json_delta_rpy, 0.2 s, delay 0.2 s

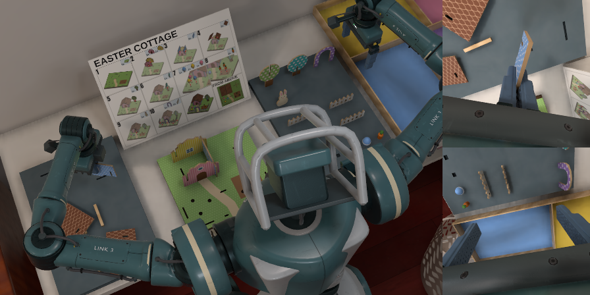R 450 -420 246, 0 0 -100, 100 0 0, 110. L 472 353 145, 0 0 -100, 82 -57 0, 3. Base. Camera -360 291 1614, 45 -16 -88, -41 -91 -4

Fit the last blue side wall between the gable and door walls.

{"left": {"position": {"x": -6.1, "y": -28.9, "z": 6.7}, "rotation": {"roll": 0.1, "pitch": -0.1, "yaw": -8.5}, "grip": 0.00}}
